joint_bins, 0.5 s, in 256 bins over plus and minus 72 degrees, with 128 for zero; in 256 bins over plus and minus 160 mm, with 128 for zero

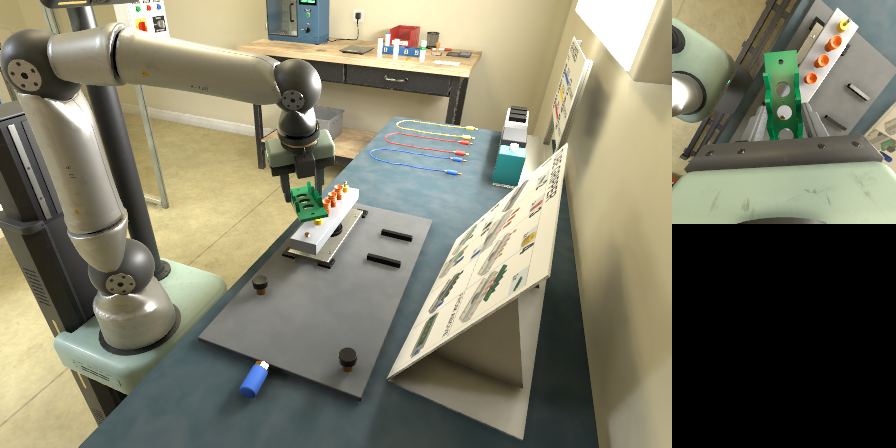R joints -42 -7 -20 106 15 80 71, 348 186 156, -10 28 -95, 78 62 10, 50. Torso joints 318. Camera 662 -438 529, -31 78 -54, 92 38 2

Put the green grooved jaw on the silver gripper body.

128 132 134 127 139 117 164 97 128
